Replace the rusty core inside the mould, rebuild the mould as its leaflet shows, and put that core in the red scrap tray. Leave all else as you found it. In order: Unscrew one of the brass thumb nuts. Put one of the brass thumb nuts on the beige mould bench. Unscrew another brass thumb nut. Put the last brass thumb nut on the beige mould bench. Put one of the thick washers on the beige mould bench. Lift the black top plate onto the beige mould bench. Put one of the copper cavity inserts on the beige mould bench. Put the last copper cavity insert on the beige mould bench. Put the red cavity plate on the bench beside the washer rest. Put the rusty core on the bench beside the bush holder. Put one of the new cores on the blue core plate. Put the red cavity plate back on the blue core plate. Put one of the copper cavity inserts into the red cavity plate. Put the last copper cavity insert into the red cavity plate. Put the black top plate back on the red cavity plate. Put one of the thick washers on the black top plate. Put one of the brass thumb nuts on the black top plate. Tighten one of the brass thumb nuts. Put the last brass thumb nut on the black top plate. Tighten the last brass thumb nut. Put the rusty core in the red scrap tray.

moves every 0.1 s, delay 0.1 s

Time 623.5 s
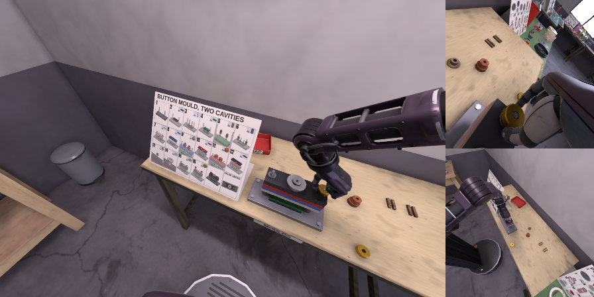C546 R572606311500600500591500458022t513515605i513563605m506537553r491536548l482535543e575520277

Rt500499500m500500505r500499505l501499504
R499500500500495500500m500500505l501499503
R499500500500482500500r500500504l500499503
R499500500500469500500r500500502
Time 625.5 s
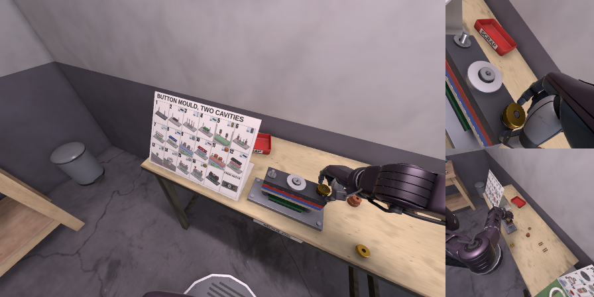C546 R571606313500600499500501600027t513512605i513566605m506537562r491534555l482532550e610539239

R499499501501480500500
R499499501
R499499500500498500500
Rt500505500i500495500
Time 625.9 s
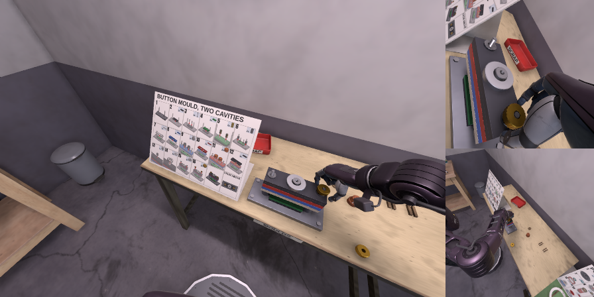C546 R571606313500600500469500595027t513512605i513566605m506537562r491534555l482532550e611540236

hold
R499500500t499505500i499495500
Rt499505500i499496500
Rt500505500i500501500
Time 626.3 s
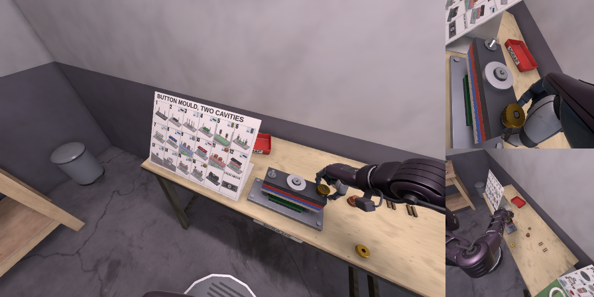C546 R571606313500600500469500595021t513516605i513562605m506537562r491534555l482532550e611540236

Rt500505500
Rt500501500i500498500
Rt501506498i501492499m500500499l500500499
Rt501507498m500500497r500500497l500500498
hold
Rt500507499i500493499m500500497l501500498
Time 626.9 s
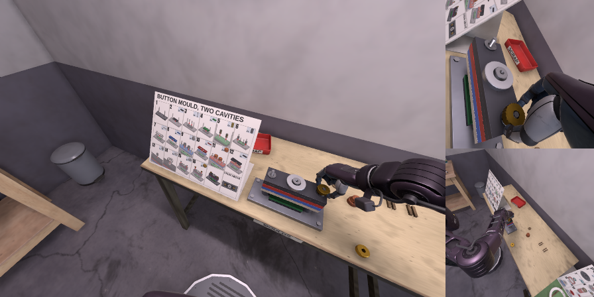C546 R571606313500600500469500595016t513520604i513561605m506537561r491534554l482532549e611540236

Rt500508499m500500497r500500498l501500498
Ri501492499r500500498
Rt501508498m500500497r500500498l500500498
Rr500500498
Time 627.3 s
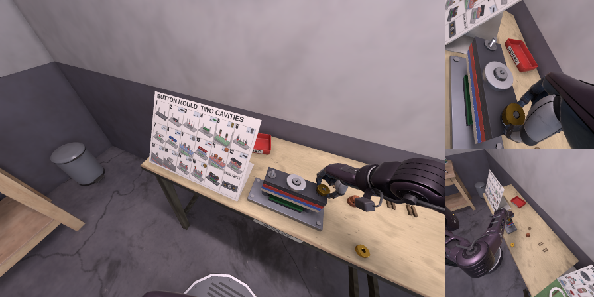C546 R571606313500600500469500595016t512521605i512560605m506537557r491534551l483532547e611540236

Rt501509498i501491498m500500498r500501498l500501498
Rm500500498r500501498
hold
R498500500t501510498i501491498m500501498r500501498l500501499
hold
Ri501490498l500501499
Rr500501499
Rt501511497i502490498
R498500500500501500500
R498500500500510500500i502489498
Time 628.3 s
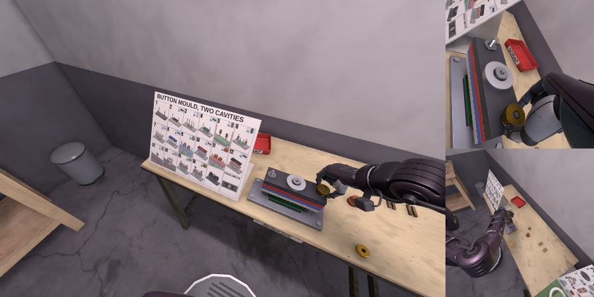C546 R571606314500600500469500595016t512521604i512560605m506538553r492536547l482535543e611540236

R498500500500521500500t501512497
R498500500500529500500t502513497i501487497
R498500500500532500500t504515496i502486496
R499500500500532500500
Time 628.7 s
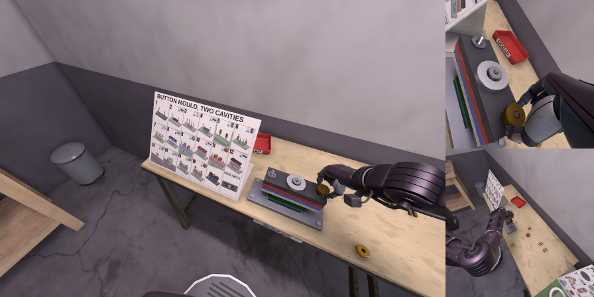C546 R571606313500600500490500600015t510521604i513560605m506538553r492536547l482535543e611541238

R498500500500532500500
R498500499500532499500
R498500500500533499500
R497500500500533500500e486488529
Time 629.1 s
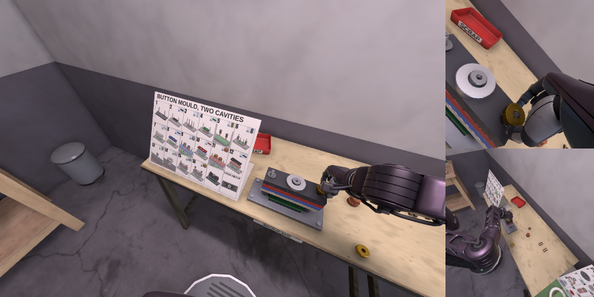C546 R572606313500600500532500595015t511521604i514559605m506538553r492536547l482535543e609542244

R497500500500532500500e480476532
R497500500500532499500t506515497i501486497e474468534
R497500500500532499500e470467533
R498500500500532500500e467467532
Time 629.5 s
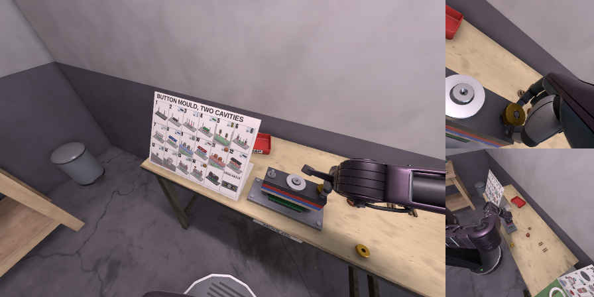C546 R572606313500600500568500573015t511521604i513560605m506538553r492536547l482535543e603535255

R498500501500533500500e464468530
R498500501499533500500e461470528
R498501501499533500500e458473526
R498500501500532500500e458476523
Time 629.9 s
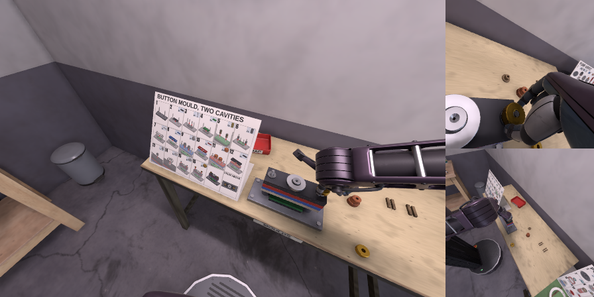C546 R572606312500600501592500539015t512522604i513560605m506538553r492536547l482535543e590523266

R499501501500532499500e463483520
R499501501500532499500
R499501501500533500500e480500515
R499501501500533500500
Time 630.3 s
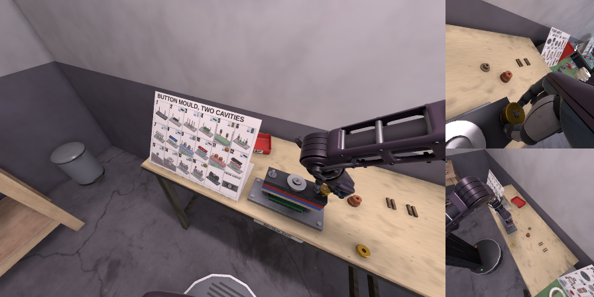C546 R572606312501600501600499498015t513522605i513560605m506538553r492536547l482535543e577517274

R499501501500532500500
R499501501500523500500
Re496503504
hold
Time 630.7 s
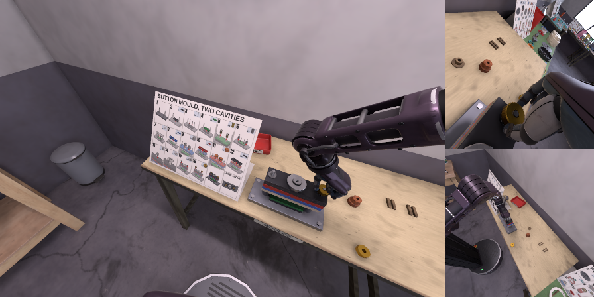C546 R571606311500600500592500460015t513521605i513560605m506538553r492536547l482535543e574519278

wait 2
Rt502509498i501491498
Rt500502500i500499500
Rt500498500i500502500
Rt500496500i500504500
Rt500491500i500507500m500500501r500499501l500500501
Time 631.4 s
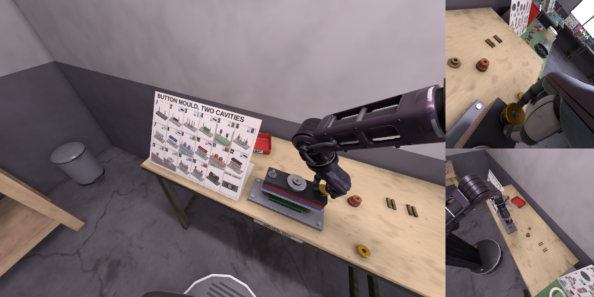C546 R571606311501600501591500458017t513520605i513561605m506538553r492536547l482535543e573518278

Ri500506500m500499505l500498502
Rt500495500i500502500m500498506r500498505l500499504
Rt500499500m500499506r500499504l500499503
R499499500500495500500m500500505
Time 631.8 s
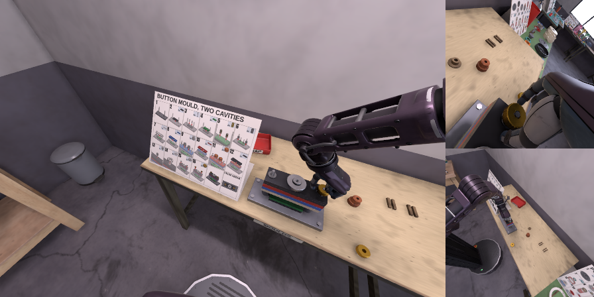C546 R571606311500600500591500458028t513512605i513567605m506536557r492535549l482533545e573518278

R499499500500482500500r500500502l500500501
R499499499500469500500l500500501
R499500499500462500500r500500502l500500501
R499500499500461500500r500500503l501500503
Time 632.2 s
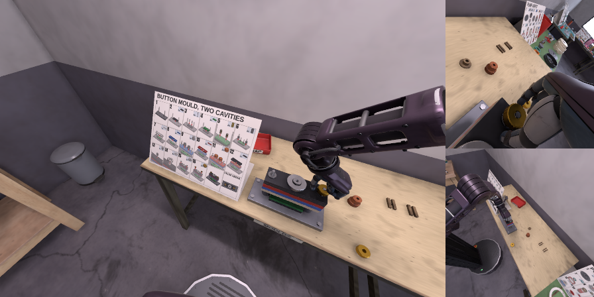C546 R572606312500600500597500478027t513512605i513566605m506536562r492534553l482533547e574517276

R499499500500462500500
R499499500500462500500e521497481
R499499500500461500500e530505478
R499500499500461500500e540515473
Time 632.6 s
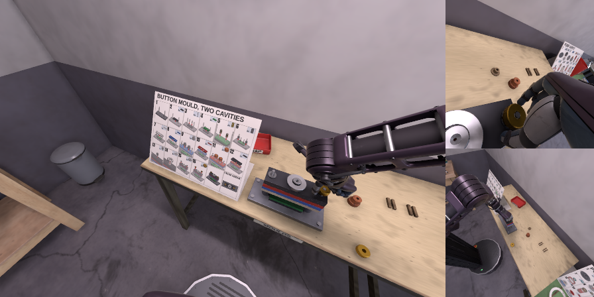C546 R572606312500600500596500528027t513512605i513566605m506536562r492534556l482533550e579514270

R499500499500461500500e545524468
R499499500500462500500e546530464
R500499500501462500500e544533461
R500499500501461500500e539535459
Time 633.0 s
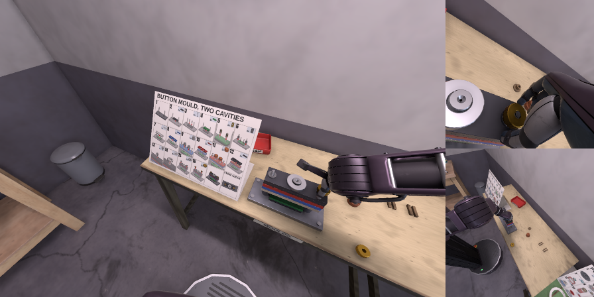C546 R571606313500600500569500572027t513512605i513566605m506536562r492534556l482533550e595522259

R500500500501461500500e533535460
R500500500500461500500e526533462
R500500500500461500500e520529466
R499500500500461500500e514525472
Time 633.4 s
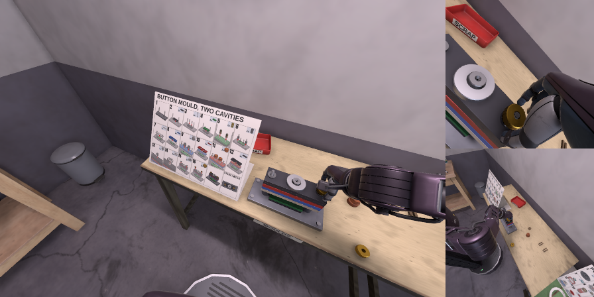C546 R572606313500600500525500597027t513512605i513566605m506536562r492534556l482533550e607535245

R499500500500461501500e510519479
R499499501500466501500
R500499501501479500500
hold
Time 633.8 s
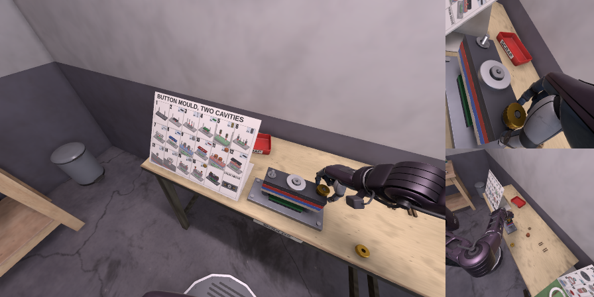C546 R571607313500600500476500597027t513512605i513566605m506536562r492534556l482533550e611542237

hold
Rt500505500i500495500
hold
Rt500506500i500495500
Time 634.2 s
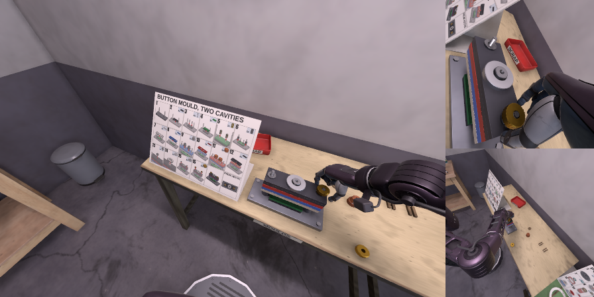C546 R571607314500600501469499595026t513513605i513565605m506536562r492534556l482533550e611542236

Rt500506500i500495500
Ri500495500
Rt500505500i500499500
Rt500507498i501493498
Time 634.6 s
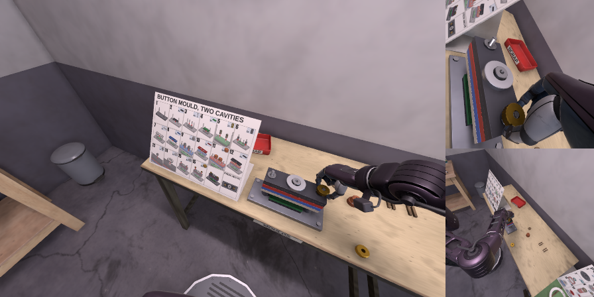C546 R571607314500600501469499595016t513520605i513560606m506536562r492534556l482533550e611542236

Rt501514496i502485496m500500498r500500498l500500498
Rt502521493i503478493m500500497
Rr500500497l500500498
Rt502521493i503479493m500500497l500500498
Rr500500498
Rm500500497r500500498l500500498
Rr500500498
hold
R498499500500501500500m500500498r500500498l500501498
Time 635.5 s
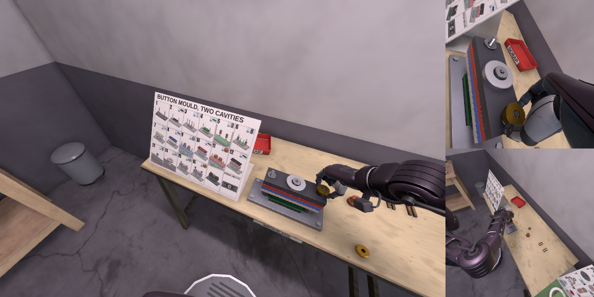C546 R571607314500600501469499595014t513521604i513559605m506537556r492534551l482533546e611542236

R498499500500509500500
R498499500499521500500
R498499500500529500500m500501498r500501498l500501498
R498499500500532500500
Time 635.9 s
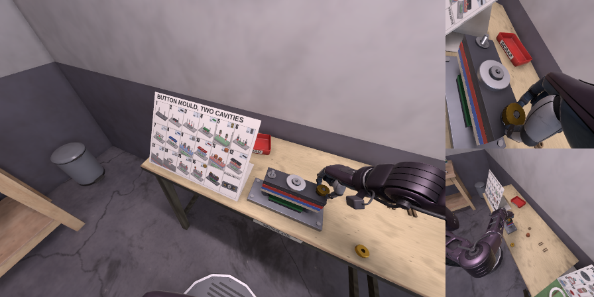C546 R571607314500600500485500599014t512521604i513559605m506537554r492534549l482534544e611542237

R498499500500532500500
R498499500500532500500
R498499500500532499500t504521493r499501499e493498522
R498499499500532499500e490492525
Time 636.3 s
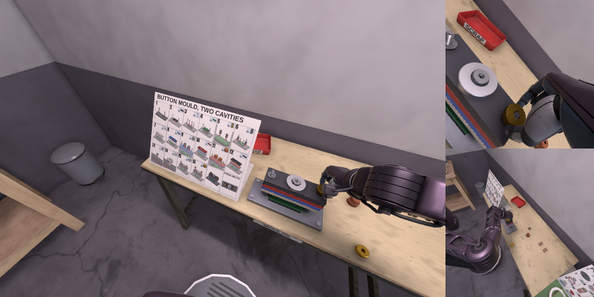C546 R572607313499600500527500596015t511521604i513558605m506538553r492535547l482535543e610544242

R498499499500532500500e485481528
R498500499500532500500e479472532
R498499500499532500500e474467533
R498499500499532499500e469466533
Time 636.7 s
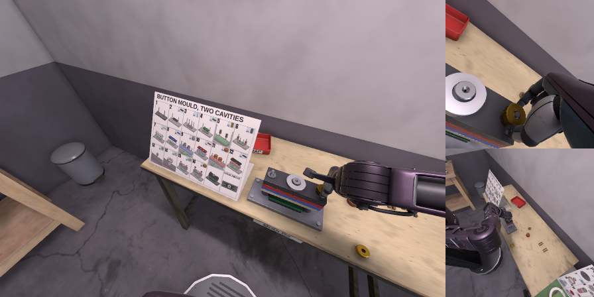C546 R572607313499600501564500577015t511521604i513559605m506538553r491536547l482535542e605538252

R498499500499532499500e466467532
R498499499499532499500t506521494r500501500e463468530
R498499499499532500500e461470527
R498499499500533500500e458472525
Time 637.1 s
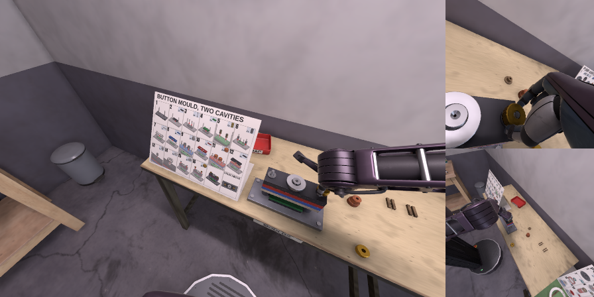C546 R572607312500600500590500544015t512521604i513559605m506538553r491536547l482535542e593526264

R498499500500533500500e461478522
R498499500499533500500e463484519
R498499500499532500500
R498499500500532500500e481500513
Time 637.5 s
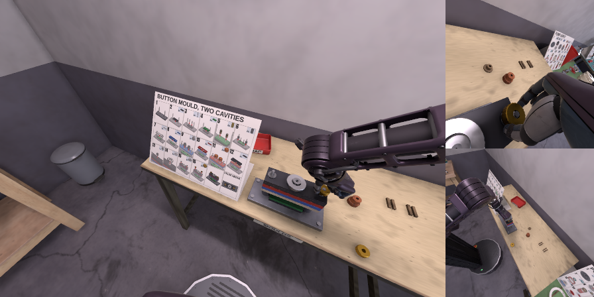C546 R572606312500600500600500503015t513521604i513559605m506538553r491536547l482535542e579517273

R498500500500532500500
R498499500500532500500
R498500501499523500500
hold
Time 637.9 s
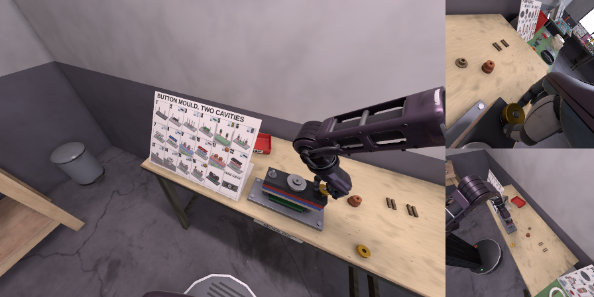C546 R571606311500600501593500463015t514521605i513559605m506538553r491536547l482535542e574518277

R499499500500503500500
hold
hold
Rt502518495i502482495
Rt501508498i501492498
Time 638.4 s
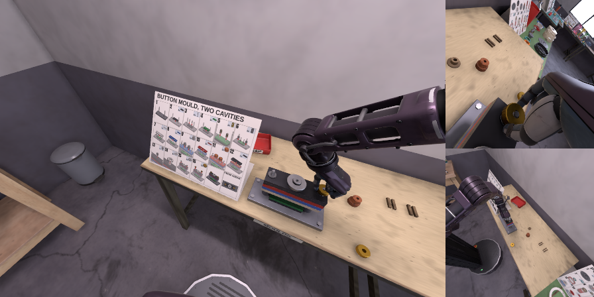C546 R571606311500600500591500458015t514521605i513559605m506538553r491536547l482535542e574519278

Rt500499500i500501500
Rt500497500i500503500
Rt500496500i500504500
Rt500491500i500508500m500499504r500499503l500499503
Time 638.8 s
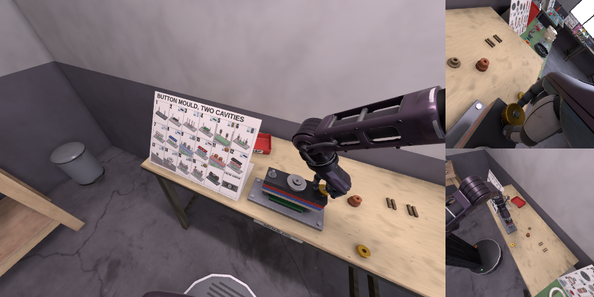C546 R571606311500600500591500458018t513519605i512561605m506538553r491536547l482535542e574519278

Rt500493500i501505500m500499506
Rt499496500i500502500m500499506r500498506l501498505
R498500500500499500500m499500505r500500503l500500503
R498500500500488500500t500501500m499500504r500501503l500500502
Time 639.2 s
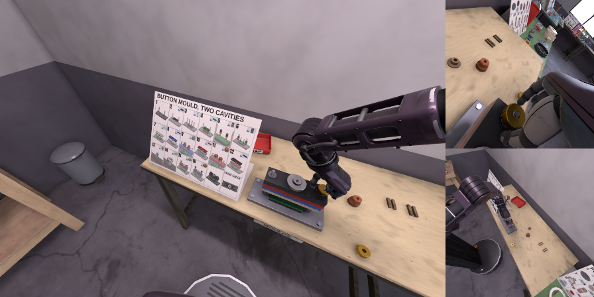C546 R571606311500600500591500458028t513511605i513567605m506536558r491535551l482534546e574519278

R499500500500474500500t500501500r500500502l500500501
R499499499500465500500l500500501
R499499499500462500500l500500501
R499499499500461500500r500499501e509489486
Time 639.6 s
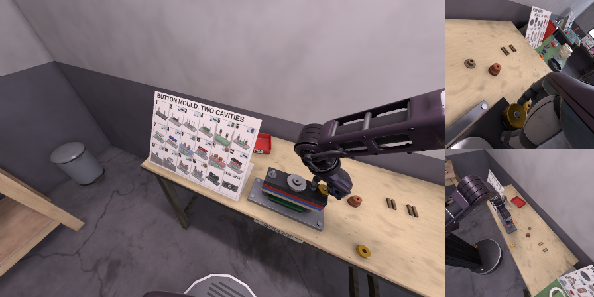C546 R572606312500600500599500484027t513512605i512566605m505536562r492535554l482534548e575517275

R499499500500461500500l501499501
R498499500500462500500l501499501e523500480
R498500499500462500500r500500501e538514475
R499500499500462500500e547524470
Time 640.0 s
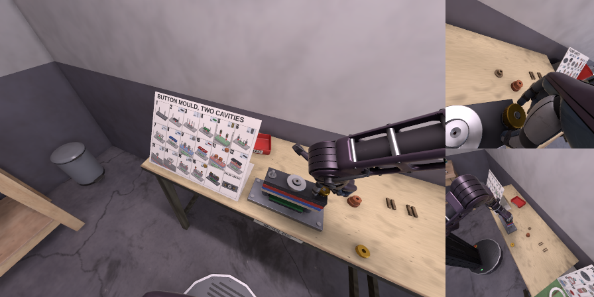C546 R572606312500600500594500535027t513512605i512566605m505536562r492534555l482533550e581514269

R500500500501461500500e548529465
R500500500501461500500e545533462
R500500500501461500500e541535459
R500499500500461500500e535535459
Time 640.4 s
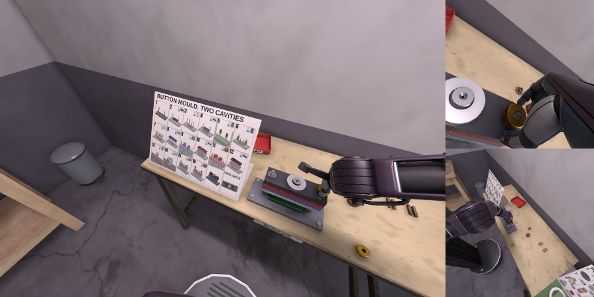C546 R571606313500600500565500576027t513512605i512566605m505536562r492534556l482533550e597524257

R500500500500461500500e529534460
R500500500500462500500e522531465
R499500500500462500500e516526470
R499500500500461501500
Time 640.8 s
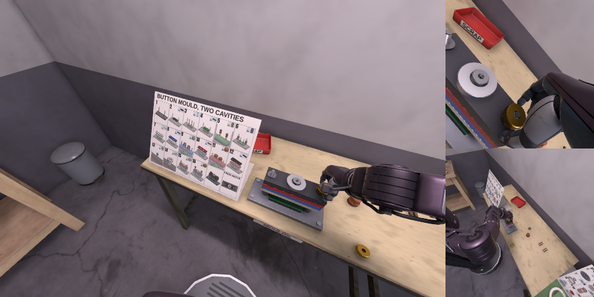C546 R571606313500600500519500598027t513512605i512566605m505536562r492534556l482533550e608537243

R499500500500462501500
R499499501501472501500
R499499501501486500500
hold
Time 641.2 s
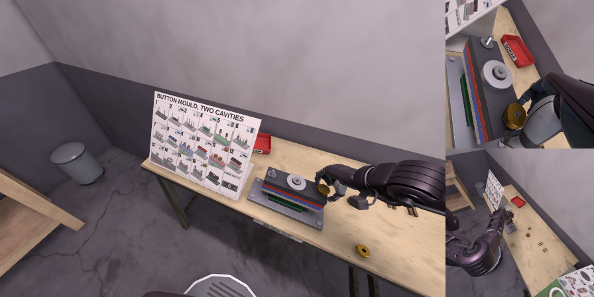C546 R571606314500600500472500596027t513512605i512566605m505536562r492534556l482533550e611539237

Rt500504500i500496500
Rt500505500i500495500
Rt500505500i500495500
Rt500505500i500495500
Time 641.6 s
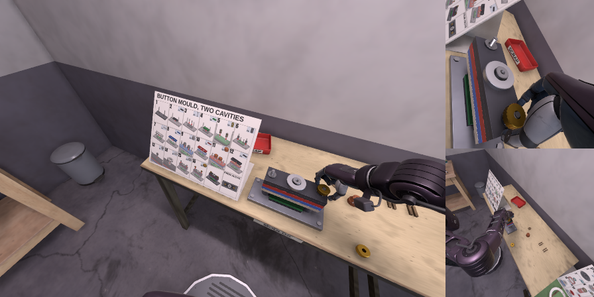C546 R571606314500600500469500595023t513515605i512564605m505536562r492534556l482533550e611539237

Rt500505500i500495500
Rt500505500i500498500
Rt500503499i500497499
Rt501510497i502489497m500500499r500500498l500500499
Rt502518495i503481495m501500497l500500498
Rt502520494i503479494r500500497
R498499500m500500497l501500498
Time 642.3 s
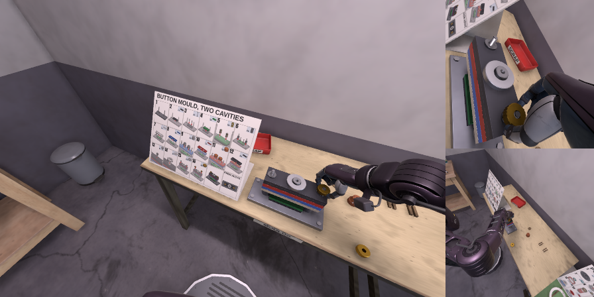C546 R571606313500600500469500595015t513520604i513559605m505536561r492534554l482533549e611539237

Rt502520494m500500497r500500498l501500498
Rr500500498
Rm500500497r500500498l500500498
hold
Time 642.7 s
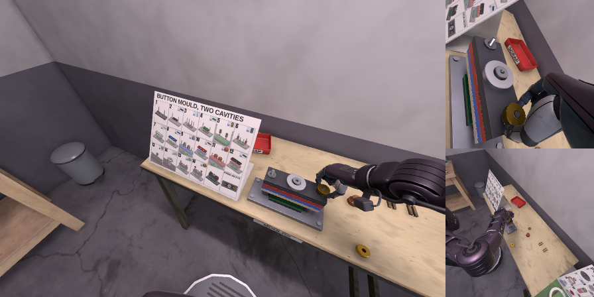C546 R571606314500600500469500595015t513520604i513559605m506536556r492534551l483533546e610539237

Rm500500498r500500498l500500498
R498499499500504500500
R498499499500515500500m500501498r500501498l500501499
R498499499500525500500
R498499500500531500500
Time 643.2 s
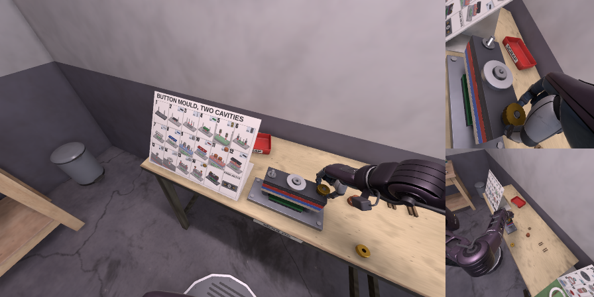C546 R571606313500600500476500597015t512520604i514559605m505537554r492534549l482533544e611539237

R498499500500532500500
R498499500500533499500t505520494m500501500r500501499l500501499
R498500501500532499500
R498499500500532499500
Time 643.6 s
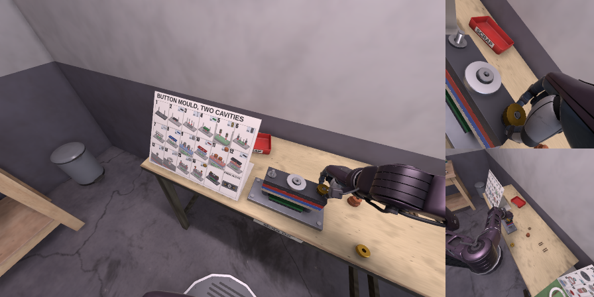C546 R571606313499600500517500599015t511521604i514559605m505538553r492535548l482534544e610541241

R498499500500532500500e489493526
R498500500500532500500e483482530
R498500500500532500500e477472532
R498499500500532499500t506521494r499501499e472467533
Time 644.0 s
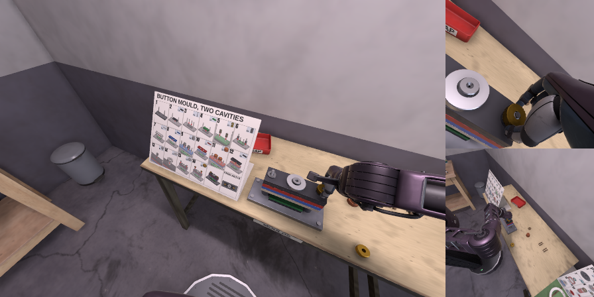C546 R571606313499600500556500583016t511520604i514558605m505538553r492535548l482535543e606539251

R498499500499532499500e468467532
R498499500499532500500e465467530
R498499500499532500500e462468528
R498499500500532500500e460471526
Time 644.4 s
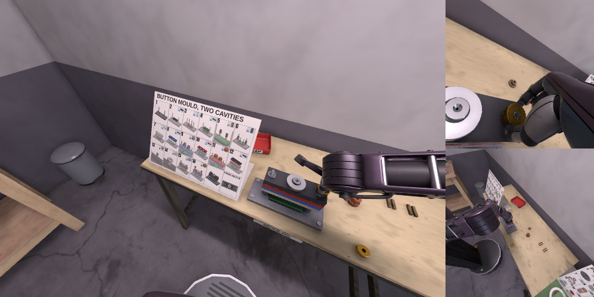C546 R572606313500600500585500553015t512521604i514559605m505538553r491536547l482535543e595527263

R498499500500532499500e458474524
R498499500500532500500e461481520
R498499501499533500500
R498499501499533500500
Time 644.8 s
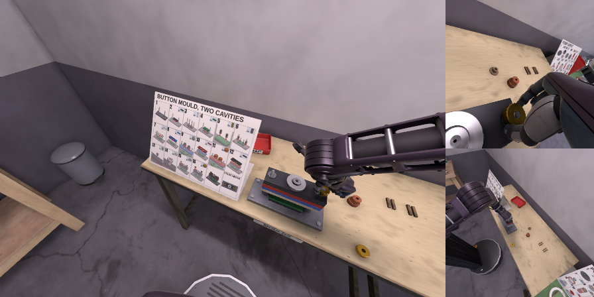C546 R572607312500600501599500514015t513521604i514559605m505538553r491536547l482535543e580517272

R498499500500532500500
R498500500500532500500
R498500500500527500500e492505509
R498500500500517500500
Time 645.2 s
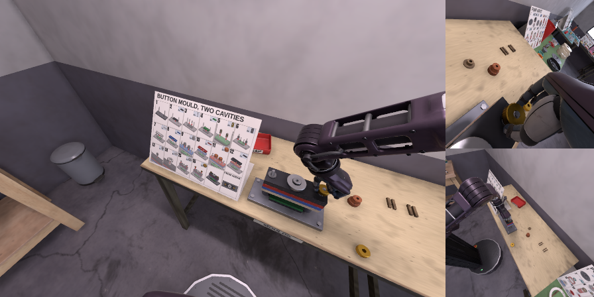C546 R571606311501600501596500472015t513521604i514559605m505538553r491536547l482535543e576519276

R498499500500507500500
Rt505518495i501482495
Rt505517495i501483495
Rt503511497i500489497
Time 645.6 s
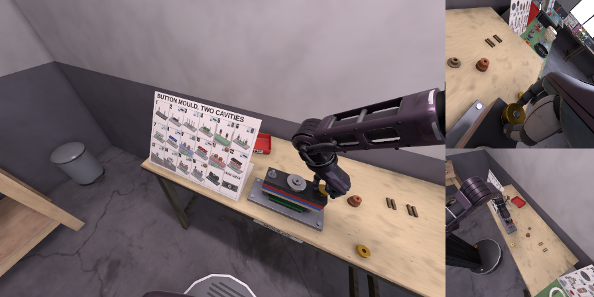C546 R571606311500600500591500458015t514521604i513559605m505538553r491536547l482535543e574520278

Rt502508498i501492498
Rt501508498
hold
Rt500507499i501492499
Rt500503500i500497500
Rt500499500i500501500
Rt500497500i500503500
R499500500t501495500i500504500
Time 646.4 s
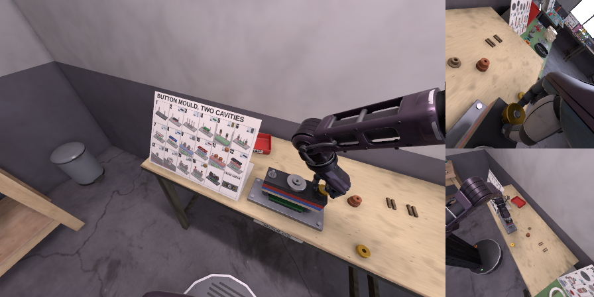C546 R571606311500600500591500458018t515519605i512561605m505538553r491536547l482535543e574520278

Rt499493500i500506500m500499503r500499503l500500502
Ri500503500m500498506l500499503
Rt498497500i501501500m500498506r501498504l500498505
R499499500500499500500t498499500i501500500m500500505r500499504
